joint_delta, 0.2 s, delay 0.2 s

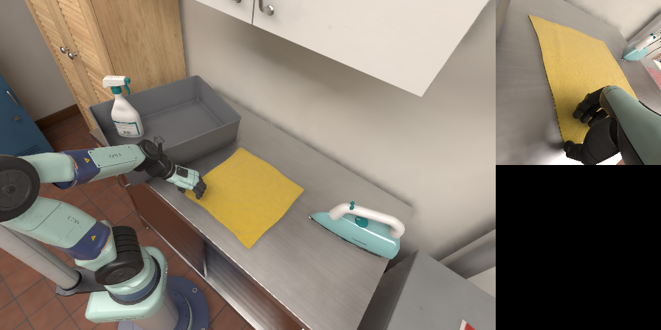R joints -22 -13 49 137 -39 45 98, 198 254 17, 3 1 -100, 100 0 3, 36, tips 15 21 124, 21 72 125, 4 72 125, -13 72 122, -28 76 110. Camera 290 -301 807, 12 64 -76, 99 -9 8

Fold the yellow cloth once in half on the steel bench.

R510509497498486493501490t500505500i500493500m500494500r500491500l500494500
